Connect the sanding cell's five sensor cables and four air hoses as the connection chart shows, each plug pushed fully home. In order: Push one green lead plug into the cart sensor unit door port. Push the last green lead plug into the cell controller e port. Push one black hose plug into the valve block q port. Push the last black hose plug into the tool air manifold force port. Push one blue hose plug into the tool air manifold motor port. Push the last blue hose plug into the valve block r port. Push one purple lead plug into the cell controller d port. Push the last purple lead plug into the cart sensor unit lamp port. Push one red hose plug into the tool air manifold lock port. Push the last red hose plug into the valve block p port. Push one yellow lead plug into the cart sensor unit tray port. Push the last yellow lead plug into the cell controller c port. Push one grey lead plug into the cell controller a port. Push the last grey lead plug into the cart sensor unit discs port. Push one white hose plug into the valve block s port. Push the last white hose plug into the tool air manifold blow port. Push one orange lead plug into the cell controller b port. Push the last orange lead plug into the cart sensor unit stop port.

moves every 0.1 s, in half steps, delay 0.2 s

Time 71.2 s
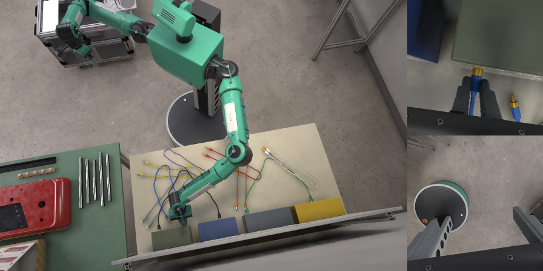C570 R340797465500600500416500554110e329781548 L463873264508591460402501483015e530784330

hold
hold
hold
hold
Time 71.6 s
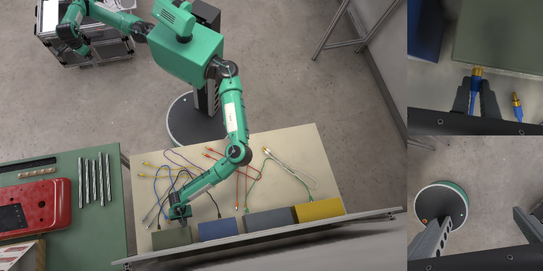C570 R340797465500600500416500554110e329781548 L463873264508591460402501483015e530784330

hold
hold
L504498491
L504498498496500500511
L502498499
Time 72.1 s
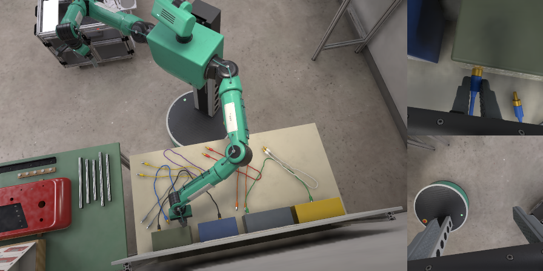C570 R340797465500600500416500554110e329781548 L463873264508591459402501483015e530783330

hold
hold
L502494504
L501488506
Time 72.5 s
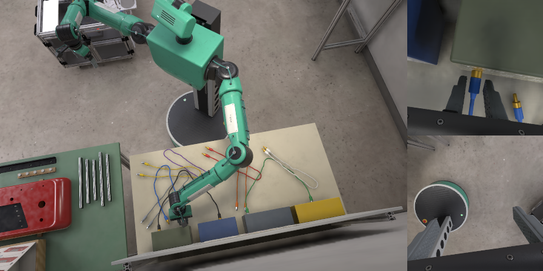C570 R340797465500600501416500554110e329780548 L463873264508591458402500483026e531783330

L500478509
L493464516e500480500
Re496508493 L481456524500498500503e493474499
L458468528498488501500e464484497
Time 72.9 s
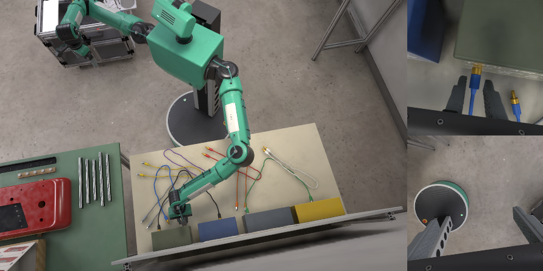C570 R340797465500600501416500554110e330780549 L462869265508590458402500483026e532780331

L436488529498476501500e431500495
L425498525499472498500e411510496
L425504525499470498503e407514501
L428512523497470499500e403518506
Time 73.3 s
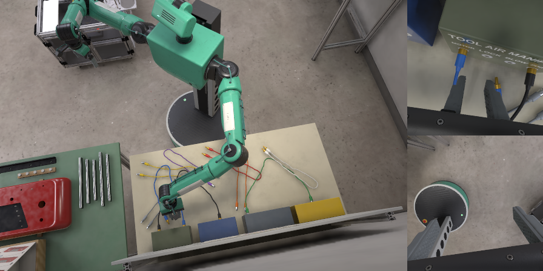C570 R340797465500600501416500554110e329780548 L449865271514590458405500468029e520779330

L437516519497474499500
L458518512498484501500
L478520505
L494512501
